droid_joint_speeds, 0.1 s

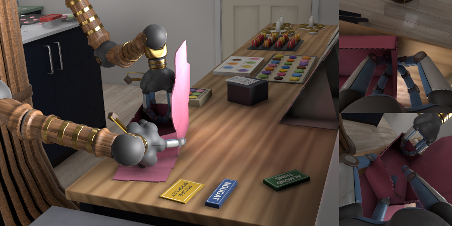R joints 43 33 -57 60 97 -97 -12, 632 -131 837, -24 91 -33, 97 26 0, 155, tips 0 -78 179, 32 6 190, 2 96 181, -10 5 183. L joints 37 21 -68 106 20 -109 5, 585 80 828, 7 -2 -100, -84 53 -7, 11, tips 0 17 172, 14 -1 171, 2 -13 172, -15 3 172. Torso joints 417. Base. Camera 1238 -1339 1411, -38 86 -34, 92 39 -5

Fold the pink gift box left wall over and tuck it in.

[-0.01, 0.00, 0.00, -0.01, 0.00, 0.00, 0.00, 0.29, 0.000, 0.000, 0.000, 0.000, 0.000, 0.000, 0.000, 0.000, 0.000, 0.000, 0.000, 0.000, 0.01, -0.01, -0.01, -0.03, -0.02, 0.03, -0.02, 1.00, 0.000, 0.000, 0.000, 0.000, 0.010, -0.001, 0.000, 0.000, 0.000, 0.010, -0.010, -0.011, 0.000, 0.000, 0.000, 0.00]
